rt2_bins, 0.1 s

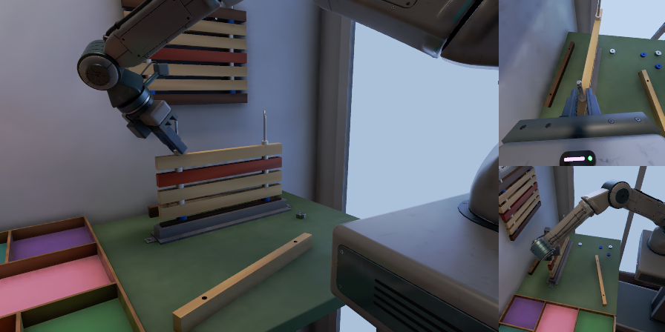R 613 273 204, 24 -62 -74, -93 -36 0, 16. Base. Camera -103 461 315, 87 -45 -21, -46 -89 -1

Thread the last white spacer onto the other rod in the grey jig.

0 128 128 128 128 128 128 227 128 128 128
